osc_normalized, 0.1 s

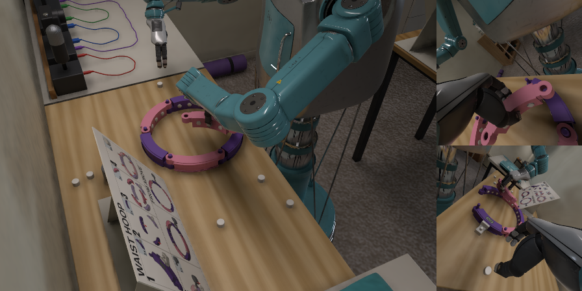R 411 -300 126, 0 -1 -100, 17 98 -1, 53, tips 15 13 125, 21 80 125, 4 81 126. L 321 28 101, 0 0 -100, 53 84 0, 27, tips 15 -25 124, 22 -67 126, 4 -67 125. Base. Camera 555 922 897, -20 -68 -70, -96 27 0

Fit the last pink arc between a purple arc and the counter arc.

[0.000, 0.000, 0.000, 0.000, 0.000, 0.000, -0.09, 0.000, 0.000, 0.000, 0.000, 0.000, 0.000, 0.000, 0.000, 0.000, -0.032, -0.096, -0.001, -0.003, -0.005, -0.113, 0.73, 0.000, 0.006, 0.003, 0.000, 0.000, 0.000, 0.000, 0.000, 0.000, 0.000, 0.000, 0.000]
